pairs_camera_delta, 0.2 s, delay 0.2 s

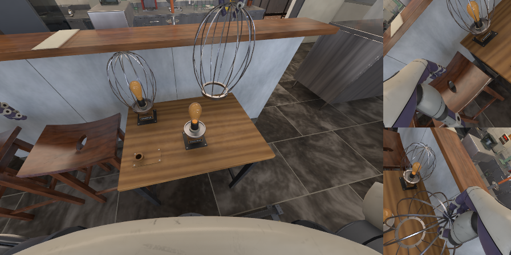R 109 -340 371, 0 62 78, -81 -46 37, 12, tips 14 26 124, 16 61 125, 6 44 66, -10 40 59, -21 41 54. L -501 13 335, 0 63 78, 2 78 -63, 96, tips 15 12 123, 21 -106 124, 4 -106 125, -13 -107 122, -28 -104 102. Base. Head -1 51. Camera 605, 0 -63 -78

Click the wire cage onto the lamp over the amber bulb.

R: position x=-63 y=+29 z=-62 rotation rx=-0.4 ry=-3.4 rz=-4.6 grip=-12 thumb thumb_x=+3 thumb_y=+22 thumb_z=-6 index index_x=+3 index_y=-21 index_z=-7 middle middle_x=+0 middle_y=+1 middle_z=-3 ring ring_x=+0 ring_y=+1 ring_z=-2 little little_x=+0 little_y=+1 little_z=-2 | L: position x=+0 y=+0 z=-1 rotation rx=+0.1 ry=+0.0 rz=+0.0 | base forward=+0 left=+0 turn_left=+0.0
